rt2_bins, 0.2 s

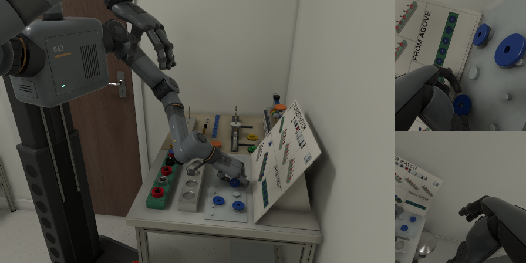R 468 -85 489, 0 0 -100, 100 0 0, 96, tips 17 -13 122, 29 106 123, 6 107 125, -18 107 121. L 625 175 11, 11 48 -87, -99 3 -11, 26, tips 17 -17 108, 27 -75 109, 6 -44 74, -13 -40 66. Base. Camera 902 -687 645, -41 81 -43, 89 45 0

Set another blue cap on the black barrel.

0 128 128 128 128 128 128 0 128 128 128 128 128 128 128 128 128 128 128 128 128 128 128 128 128 128 202 128 127 128 128 130 128 128 128 128 128 128 128 128 128 128
